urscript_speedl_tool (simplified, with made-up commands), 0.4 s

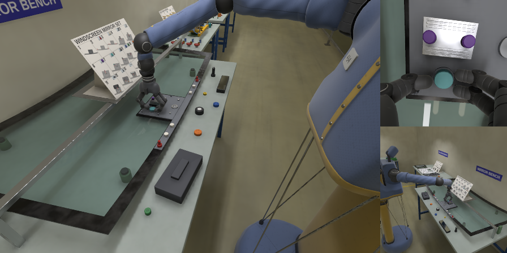R -208 654 955, 0 100 -1, 97 -1 -23, 35, tips 0 -30 159, 15 28 160, -15 27 160. Base. Camera 701, 0 63 78, 100 0 0

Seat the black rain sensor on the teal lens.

speedl(in_tool([-0.005, -0.001, -0.033, 0.02, 0.01, 0.00]), a=5)
rq_move(194)
set_thumb([0.000, 0.000, 0.000])
set_index([0.000, 0.000, 0.000])
set_middle([0.000, 0.000, 0.000])
set_base([0.000, 0.000, 0.000])
